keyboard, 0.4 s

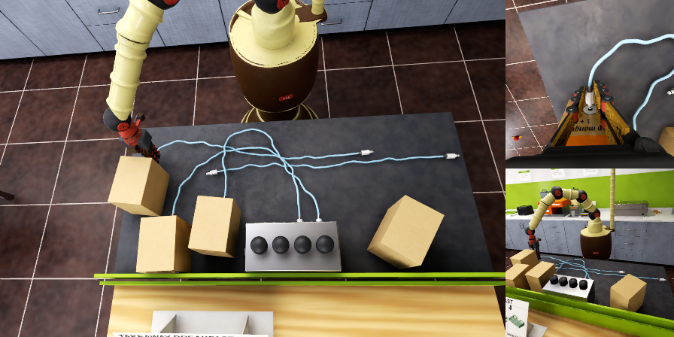R -514 1086 491, 0 100 -5, 99 -1 -10, 17. Base. Camera 1148, -10 93 36, 99 11 0

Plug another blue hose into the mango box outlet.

> a1 s19 x17
